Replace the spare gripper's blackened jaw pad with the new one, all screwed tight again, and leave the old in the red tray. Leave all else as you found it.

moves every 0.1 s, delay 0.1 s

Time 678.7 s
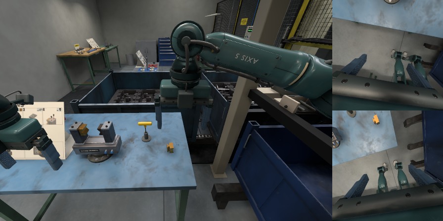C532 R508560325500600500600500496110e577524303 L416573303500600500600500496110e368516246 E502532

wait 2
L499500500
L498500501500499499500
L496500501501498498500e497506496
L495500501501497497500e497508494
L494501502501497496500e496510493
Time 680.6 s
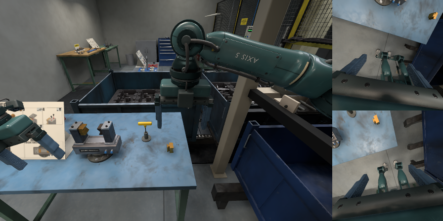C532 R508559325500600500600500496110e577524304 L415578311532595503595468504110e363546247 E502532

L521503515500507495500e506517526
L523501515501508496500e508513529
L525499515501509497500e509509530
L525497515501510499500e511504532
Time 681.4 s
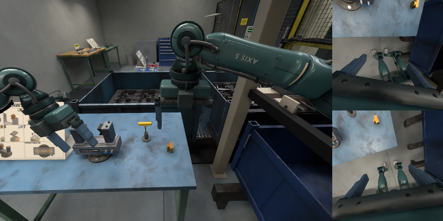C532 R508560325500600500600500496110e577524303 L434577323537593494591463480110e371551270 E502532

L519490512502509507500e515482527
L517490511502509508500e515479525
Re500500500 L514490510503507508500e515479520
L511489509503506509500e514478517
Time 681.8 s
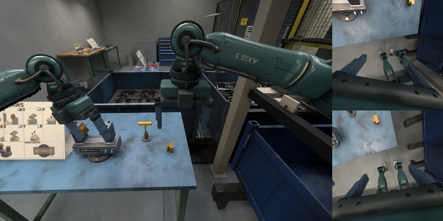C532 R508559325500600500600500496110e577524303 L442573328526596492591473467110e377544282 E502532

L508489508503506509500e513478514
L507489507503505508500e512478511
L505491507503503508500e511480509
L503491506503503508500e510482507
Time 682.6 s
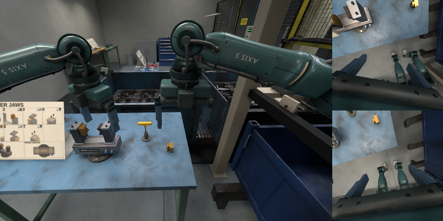C532 R508559325500600500600500496110e577524303 L447565334502600499589497455110e387527291 E502532

L500499501
hold
hold
hold
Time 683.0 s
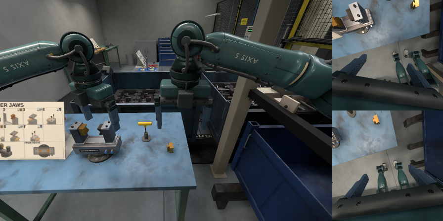C532 R508559325500600500600500496110e577524303 L447564335500600500589500454110e388526292 E502532

hold
B502503500
B506508501
L499500500 B509513502
B511517503
B514520503
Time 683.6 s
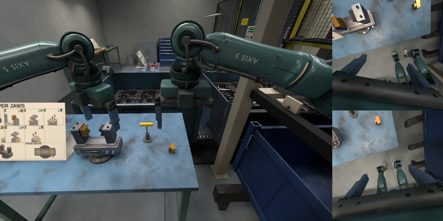C532 R508559325500600500600500496110e577524303 L447564335500600500589500454110e388526292 E502532

B517524503
B519527503
B521530504
B523533505
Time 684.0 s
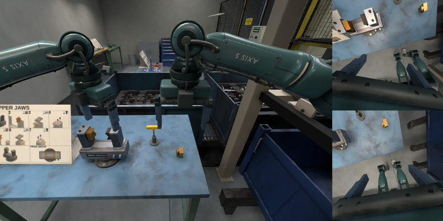C532 R508559325500600500600500496110e577524303 L447564335500600500589500454110e388526291 E502532

B524535505
B525536505
B526537505
B526539505
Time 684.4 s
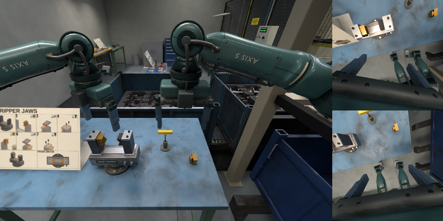C532 R508559325500600500600500496110e578524303 L447564335501600500589499454110e388526291 E502532

B526539505
B526538506
B526537506
B526536505
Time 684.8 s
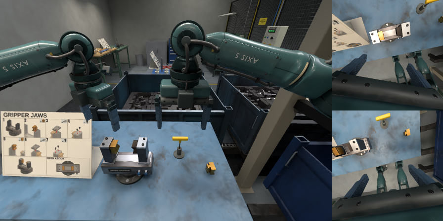C532 R508559325500600500600500496110e578524303 L447564335501600500589499454110e388526291 E502532

B524535504
B522532504
B520529504
B518526504
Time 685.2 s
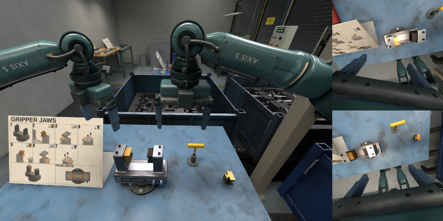C532 R508560325500600500600500496110e578524303 L447564335501600500589499454110e388526291 E502532

B516523503
B514520503
B511516502
B508511502
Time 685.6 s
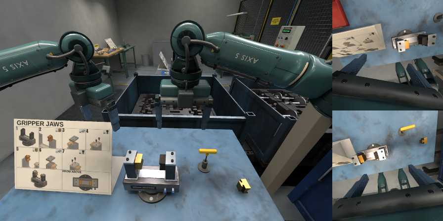C532 R508559325500600500600500496110e578524303 L447564335501600500589499454110e388526291 E502532

B505507501
hold
hold
hold
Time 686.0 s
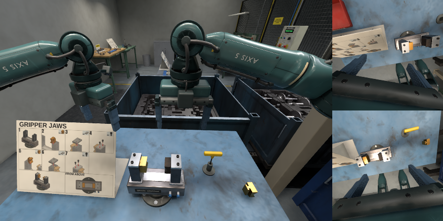C532 R508560325500600500600500496110e577524303 L447564335501600500589499454110e388526291 E502532

hold
hold
E500502
E497518
E494544
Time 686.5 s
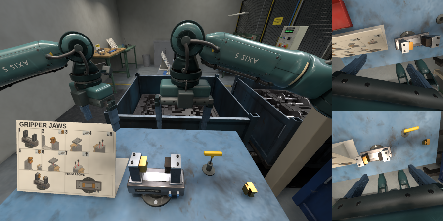C532 R508559325500600500600500496110e577524303 L447564335501600500589499454110e388526291 E502532

E491567
E490571
E493552
hold
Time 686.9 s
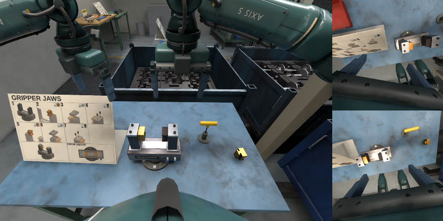C547 R504554328500600500600500500110e575519309 L443559335501600500590499457110e386521290 E500547

hold
hold
hold
hold
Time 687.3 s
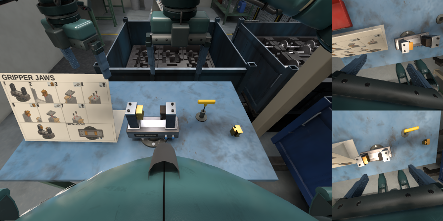C551 R503553329500600500600500501110e574517311 L442558336501600500591499458110e385520290 E499551

hold
R508507505500513500460e509493495 L501514501500500500460
R517515510500527500460e517494493 L502526502500500500460
R526522517500539500460e522502494 L502521502500500500460
R530527521500546500460e523509494 L501506501500500500460
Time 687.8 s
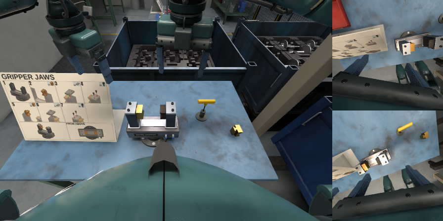C551 R508557332500600500597500474091e578516309 L443564336500600500591499458096e385522290 E499551

R532530523500550500460e523512494 L500500500500500500460
R532530523500551500462e521513494 L500500500500500500460
R533530525500551500500e519512494 L500500500500500500460
R534532525500549500500 L499500500500500500460
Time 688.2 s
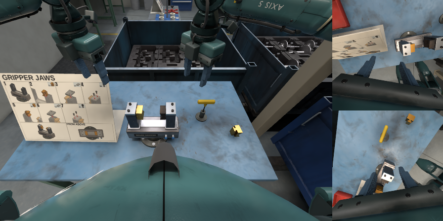C551 R522570342500600500554500416055e587521307 L443566336500600500591499458060e385523290 E499551

R534536523500541500500 L500499500500500500463
R533542521501532500500 L500500500
R530547518501521500500
R525548515500512500500
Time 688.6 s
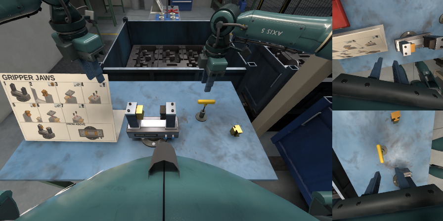C551 R538590352500600500498500400040e595531304 L443566336500600500591499458019e385523290 E499551

R517541511500505500500
R510531508
R504519505
R500509503
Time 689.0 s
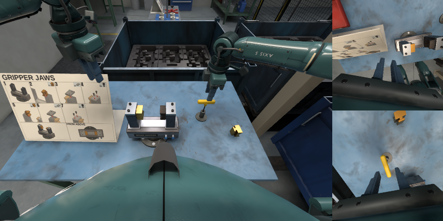C551 R543603356500600499493499400040e596536303 L443566336500600500591499458018e385523290 E499551

R499503501
hold
hold
R500509500500497500500
R501518501500495501500
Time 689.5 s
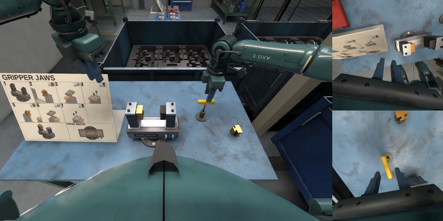C551 R543605356500600500493500400040e595538304 L443566336500600500591499458018e385523290 E499551

R501522500500496501500
R500521500500497501500
R500519500
R501518500
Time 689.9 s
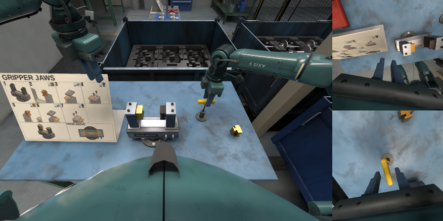C551 R543613356498600500499500400040e595542304 L443566336500600500591499458018e385523290 E499551

R501511501
R501504500
hold
R500499500500500500460
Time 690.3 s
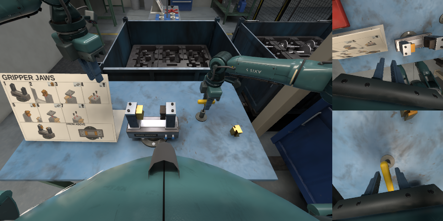C551 R544618357498600500500500400040e594544304 L443566336500600500591499458018e385523290 E499551

hold
hold
hold
hold
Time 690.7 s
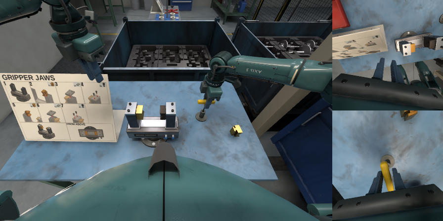C551 R544618357498600500500500400022e595544304 L443566336500600500591499458018e385523290 E499551

hold
hold
hold
R500482501
R499465501500501500500
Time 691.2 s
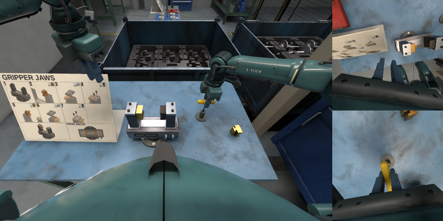C551 R544618357498600500500500400016e595544304 L443566336500600500591499458018e385523290 E499551

R498456500501509500500
R497457498500519499500
R495454498500534499500
R492451497500546500500
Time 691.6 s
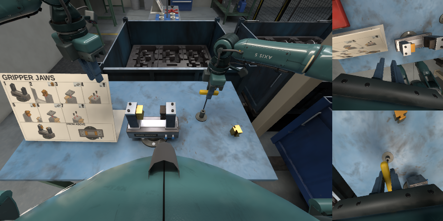C551 R543601357499600500486500401016e596537303 L443566336500600500591499458018e385523290 E499551

R492450496500551500500
R493451495499552500500
R494454494499552500500
R494457494499549500500e495475498
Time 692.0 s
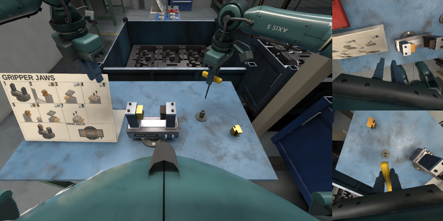C551 R540580355499600501424500435016e595527303 L443566336500600500591499458018e385523290 E499551

R496465495499539500500
R498474496500529499500
R499486498500516499500
R499494499
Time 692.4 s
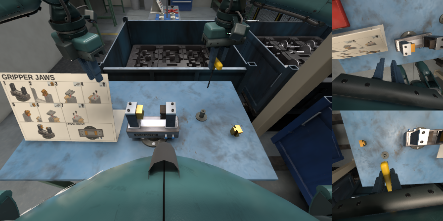C551 R538564352500600501401500488016e594518302 L443565336500600500591499458018e385523290 E499551

hold
hold
hold
R485501489500508500500
